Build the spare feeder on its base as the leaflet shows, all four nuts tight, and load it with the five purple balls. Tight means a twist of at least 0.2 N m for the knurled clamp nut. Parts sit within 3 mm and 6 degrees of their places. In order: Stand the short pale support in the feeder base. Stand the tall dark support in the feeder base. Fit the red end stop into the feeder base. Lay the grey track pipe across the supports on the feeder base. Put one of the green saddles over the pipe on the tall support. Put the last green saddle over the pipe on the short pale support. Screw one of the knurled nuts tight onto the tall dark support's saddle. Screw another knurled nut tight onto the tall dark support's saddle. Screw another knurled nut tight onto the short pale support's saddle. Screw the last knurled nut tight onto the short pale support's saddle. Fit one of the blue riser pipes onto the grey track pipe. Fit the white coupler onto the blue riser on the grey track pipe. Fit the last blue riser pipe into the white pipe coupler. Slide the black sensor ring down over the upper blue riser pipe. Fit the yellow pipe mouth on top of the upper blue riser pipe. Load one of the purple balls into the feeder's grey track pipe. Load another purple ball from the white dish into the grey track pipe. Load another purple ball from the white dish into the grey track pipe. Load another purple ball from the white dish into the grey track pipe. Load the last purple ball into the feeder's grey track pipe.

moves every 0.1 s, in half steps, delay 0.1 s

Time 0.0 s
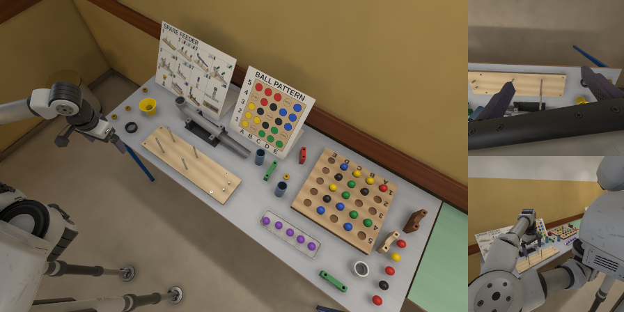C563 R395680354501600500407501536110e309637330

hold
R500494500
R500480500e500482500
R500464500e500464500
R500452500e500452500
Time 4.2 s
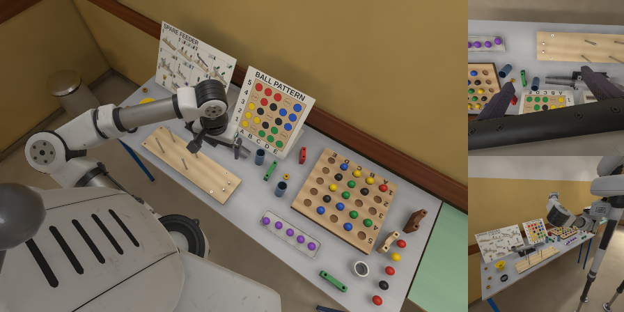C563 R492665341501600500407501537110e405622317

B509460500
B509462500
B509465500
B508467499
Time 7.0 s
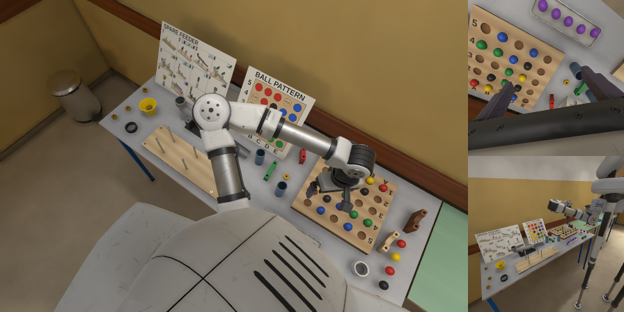C563 R578695314500600500401500483110e494627346

R603564456501466498500
R603562456500468497500
R603560456498468499500
R603562456498466499500
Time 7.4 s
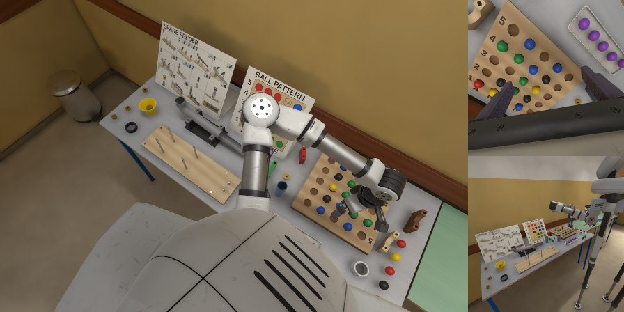C563 R599708305500600500408500460110e522632348

R604562454501466498500
R604562454501468498500
R603560456501468498500
R601560457501468498500
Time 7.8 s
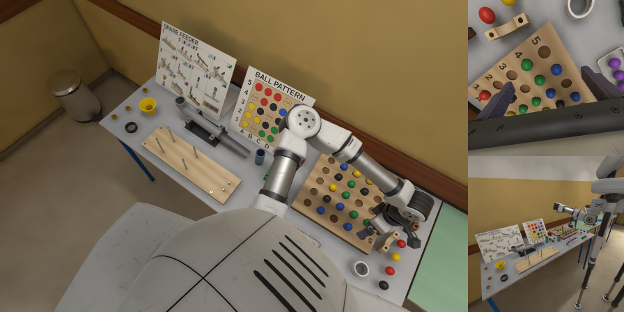C563 R618719296499600500419499442110e541638344

R592554462500470497500
R575546469500474497500
R554532480501482498500
R536522486500490500500
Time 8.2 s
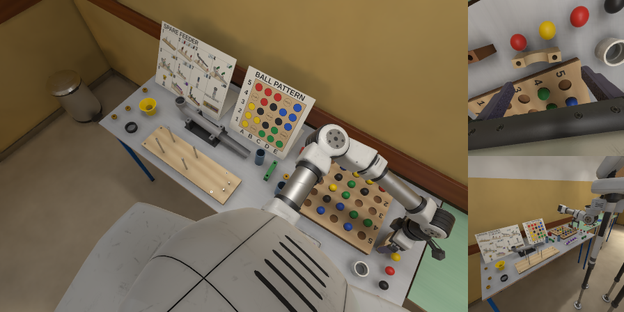C563 R637731288500600500433500426110e563648334

R519510496
R506502500498498499500
hold
R500500500
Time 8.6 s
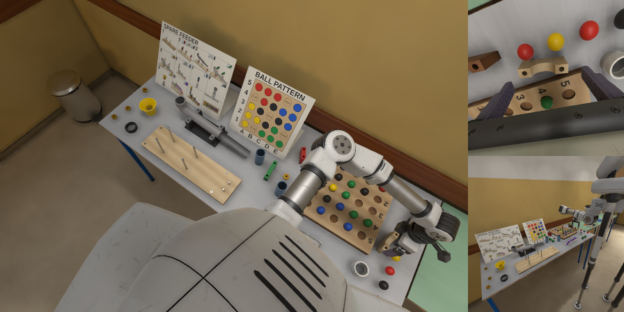C563 R639732287500600500434499425110e565649333

R503502500501502498500
R506510500501510498500
R509520502500516500500
R509538502500516500500
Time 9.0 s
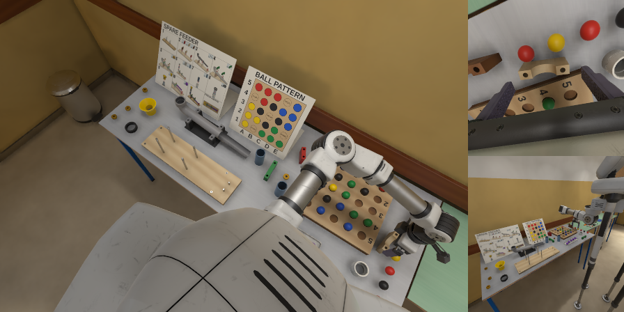C563 R640734287500600500430500429110e566650332

R506548500500510500500
R501544498
R500530500500502500500
R500516500
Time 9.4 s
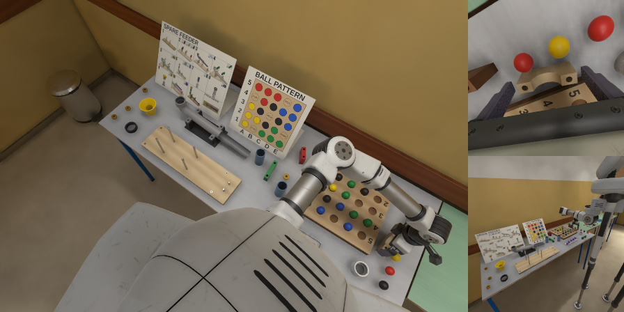C563 R641742288500600500427500432110e567655331

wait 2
R500500500500500500460
R500500500500500500460
R500500500500500500460
hold
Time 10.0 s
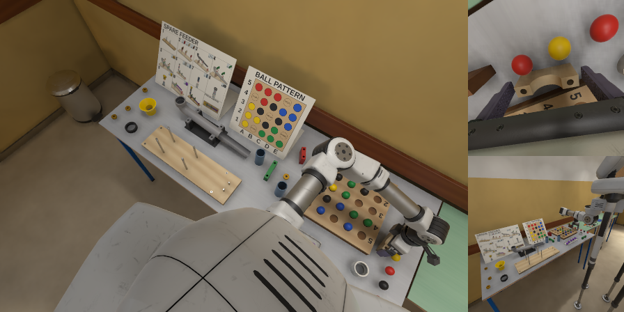C563 R641743287500600500426500432108e567656331

R500500500500500500460
R500500500500500500490
R500500500500500500490
R500500500500500500490
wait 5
R499482502
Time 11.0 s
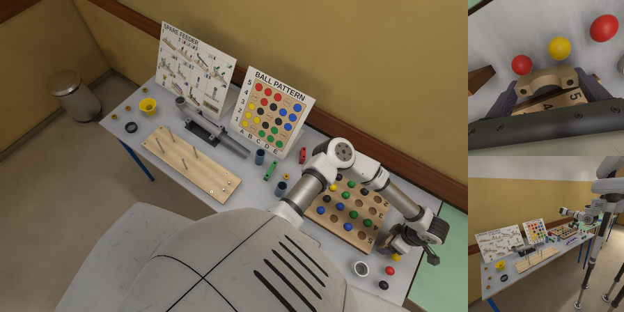C563 R641743287500600500426500432090e567656331

R495460503
R478434510500498500500
R454422521
R425428533500498500500
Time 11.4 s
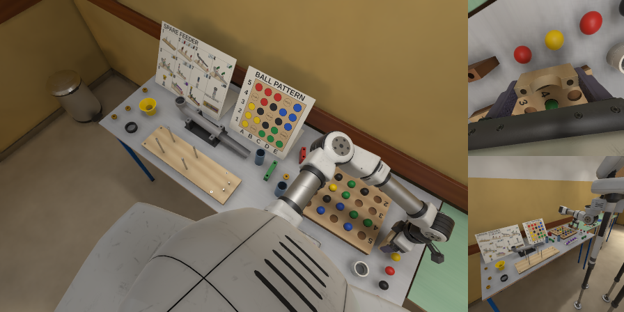C563 R636731290501600500427501432090e562648335

R400448544
R388462549499496502500
R385470550499496502500
R385472550499496502500
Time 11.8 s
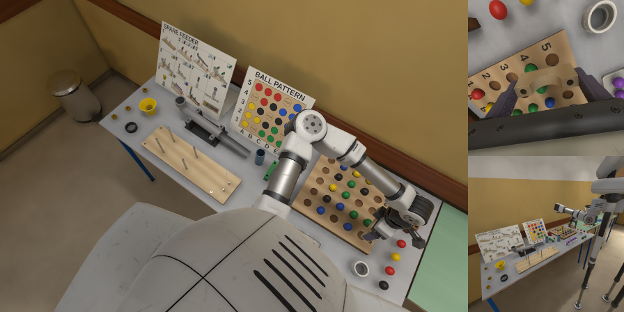C563 R614722299501600500428501430090e540639345

R384474551
R384476551502496501500
R384478551502496501500
R384478551499496502500
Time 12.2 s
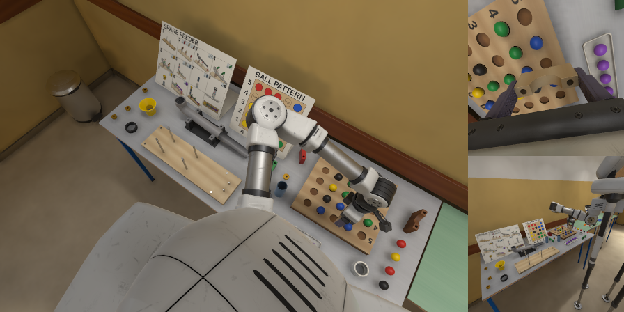C563 R590717310501600501430501428090e512632349

R384480551
R384482551499496502500
R384482551e352488459
R384482551500496500500
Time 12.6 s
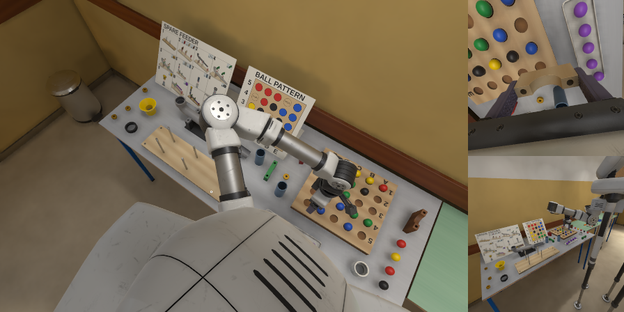C563 R568713319501600500432500427090e489629345

R384484551500496500500
R384486551
R385486550500496503500
R384488551
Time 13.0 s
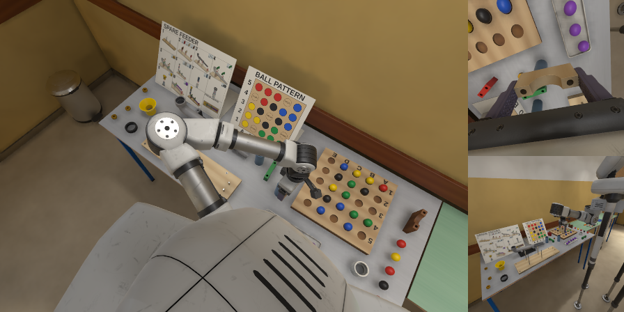C563 R544710329501600500433501426090e459627331

R384488551502496501500
R384490551500496500500
R385490552
R385492552499496502500
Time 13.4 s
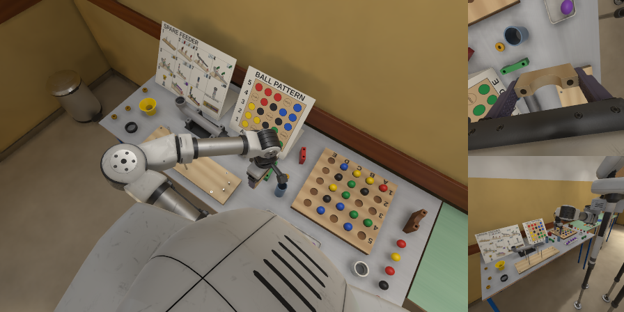C563 R516707341501600500435501424090e435628305

R384494551
R384494551502496501500
R382494553502496501500
R382496553
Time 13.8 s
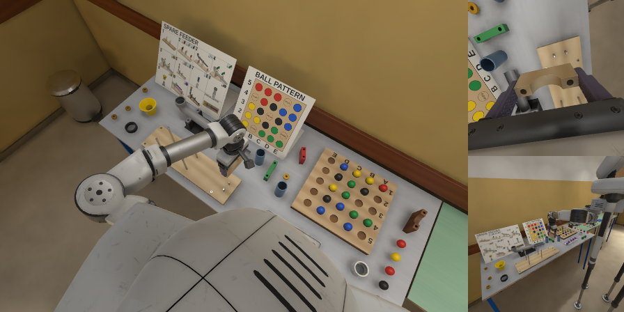C563 R494706351501600500437501422090e429629293

R384498551499496502500
R385498552
R387498551502496501500
R399500546
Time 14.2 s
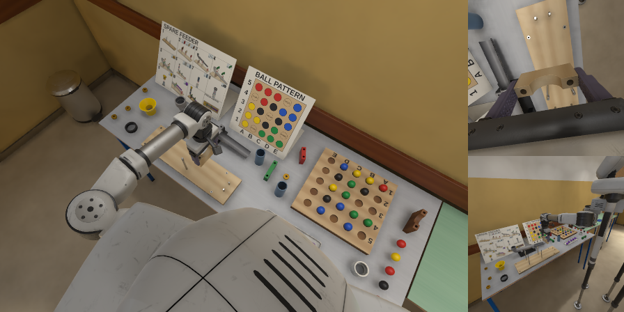C563 R470705361501600500439500421090e425632284

R415500538500498500500
R440500528499498502500
R462500517
R482500509
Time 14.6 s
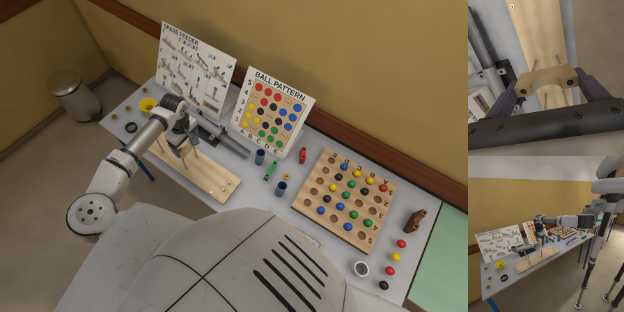C563 R453705368501600500440500420090e424635283

hold
hold
hold
R500502500
R502506501
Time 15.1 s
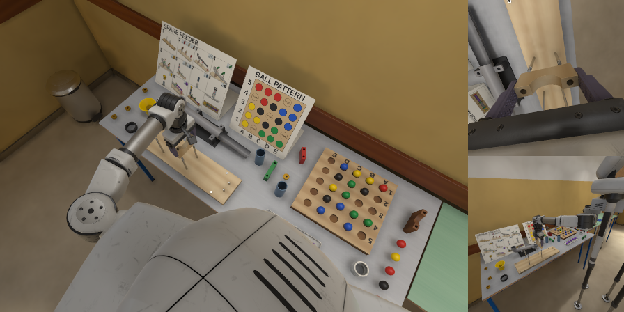C563 R452705369500600500440500420090e424635284

R500512503
R500512503
R502512501
R502510501
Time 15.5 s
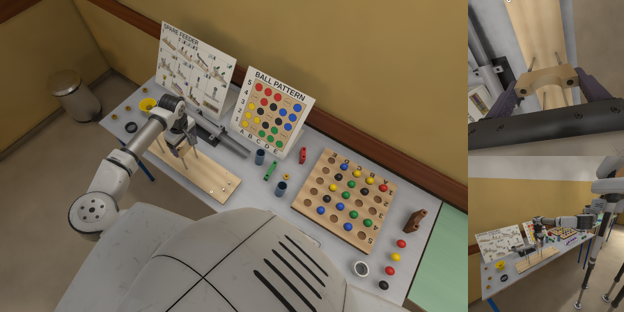C563 R452708369500600500440500420090e424636284

R502512501501500498500
R500512503
R500512503
R500510503
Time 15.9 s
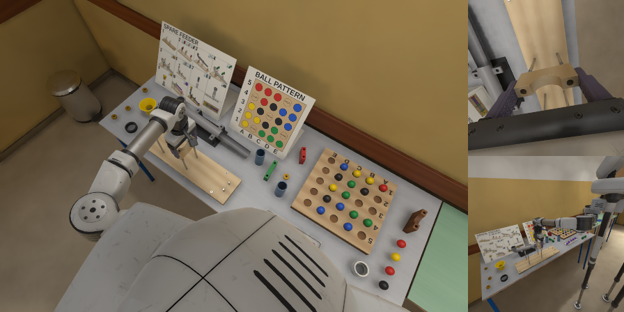C563 R452710370501600500440501420090e424638285

R502510501
R502512501
R500512500
R500512500
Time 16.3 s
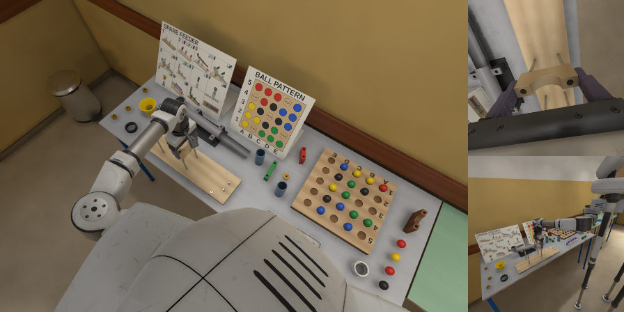C563 R452713370501600500440501420090e424639285

R500510500
R500508500
hold
hold
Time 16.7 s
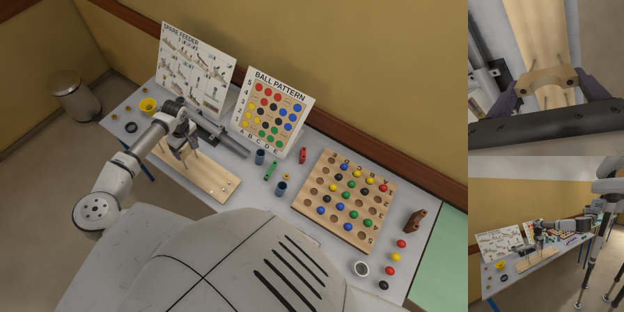C563 R452714370501600500440501420090e424640285

hold
R500514500
R502530501
R503546500
R503552500
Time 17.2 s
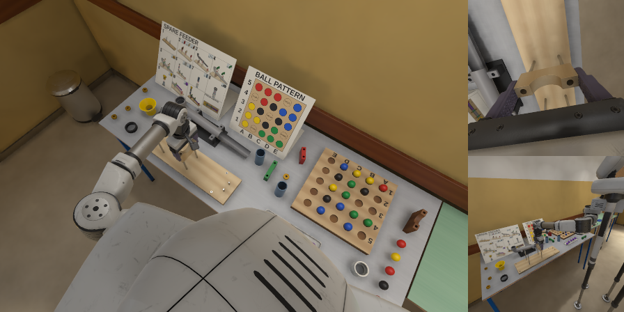C563 R452718370500600500441500420090e424642286

R503558500
R502558501
R502556501
R503552500
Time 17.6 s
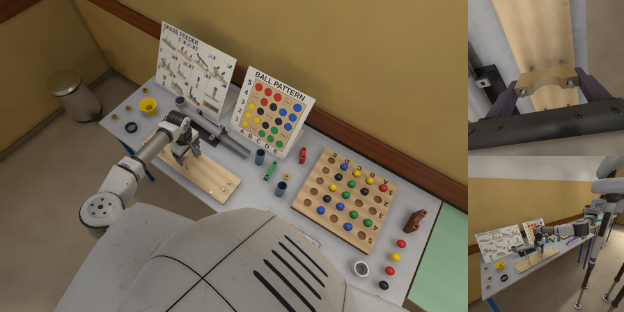C563 R452730370500600500441500420090e424648288

R503542500
R503532500500500500515
hold
hold
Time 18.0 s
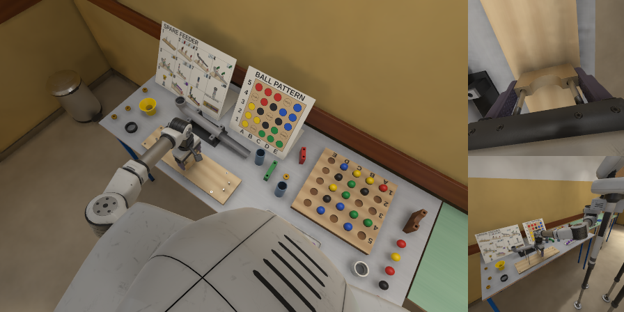C563 R452738370500600500440500420090e424652289

R503500503
hold
R500500500
hold
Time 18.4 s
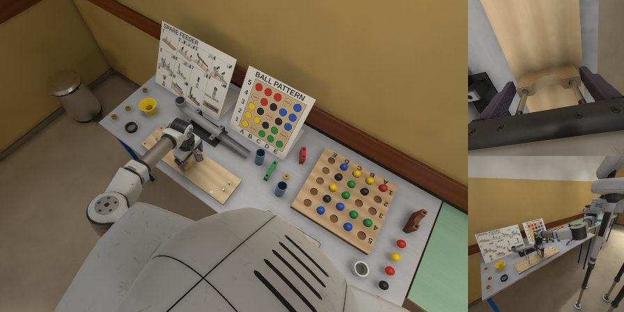C563 R453739370500600500440500420105e424652289

hold
hold
R498480499
R500460500500500500505
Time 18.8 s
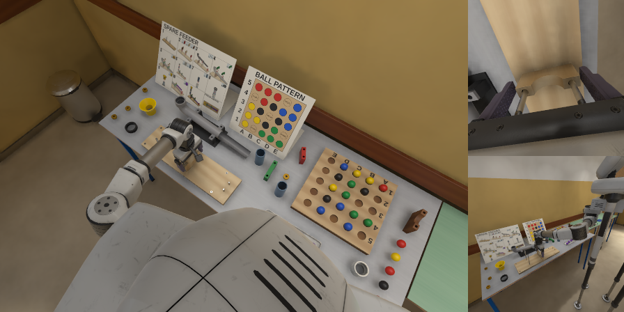C563 R452737370500600500441500420105e424651289

R505442497e498474487
R516438490
R549450473500502500500
R581468456
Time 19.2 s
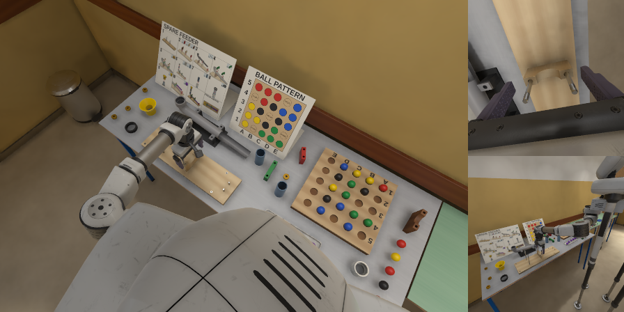C563 R455727369500600500440500420110e423647287

R604484441
R613492438
R617494439501502498500
R617494442
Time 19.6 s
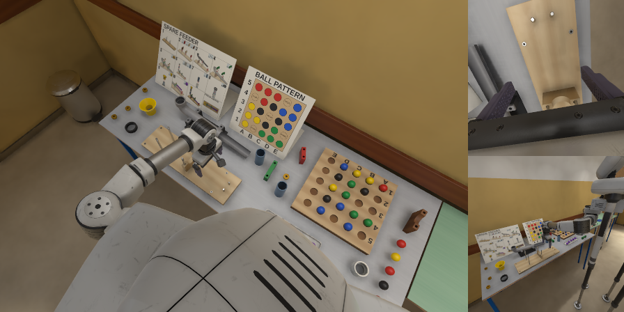C563 R480723355500600501440501420110e424641288

R619494443
R620496444498502499500e525504563
R622496446e535508577
R622496446498502499500e546506588
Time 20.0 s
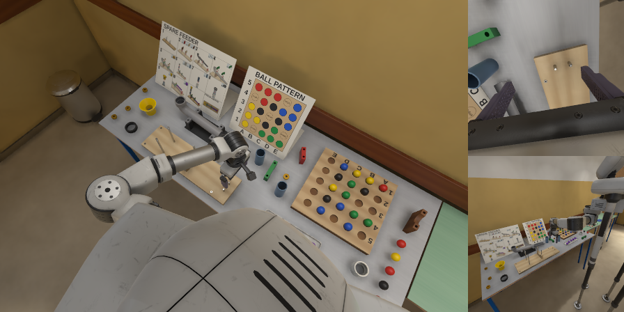C563 R505722344500600501439501421110e429641300

R619494449e559508597
R622494451500502500500
R622496454
R622496454
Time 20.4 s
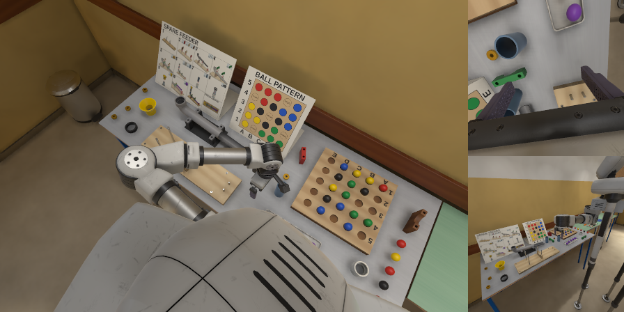C563 R531721334499600501438500422110e444642322

R623496457498502499500
R624496458
R624496461501502498500
R626496462501502498500
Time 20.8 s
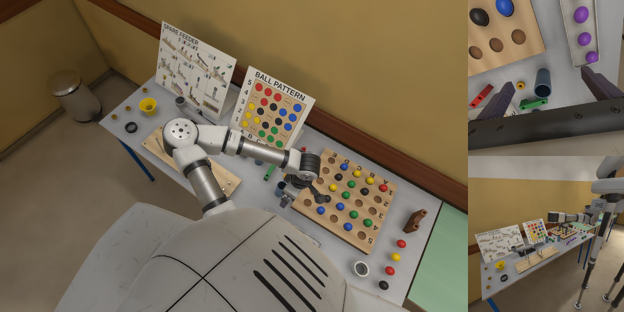C563 R557721325500600500437500422110e471644342

R626494465
R628494466498502499500
R628496469e642516523
R627496471e637516511
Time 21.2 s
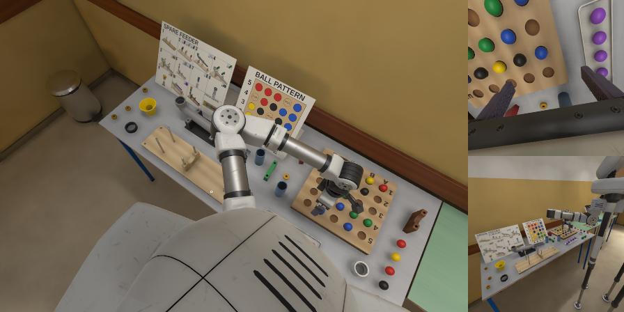C563 R585719318500600500436500423110e502646351

R627496474501502498500e638514498
R628496475
R630496476501502498500
R630496479500502500500
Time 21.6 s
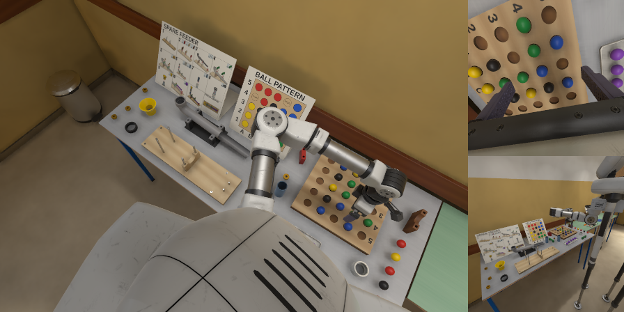C563 R612718312500600500435500424110e530648349

R630496482
R631496485501502498500
R631496487
R631496490501502498500
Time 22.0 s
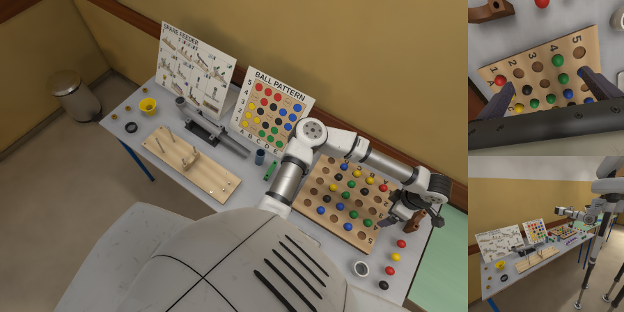C563 R639717308499600500434499425110e555650339

R631500493501502498500
R627508495
R605530497501502498500
R578548498
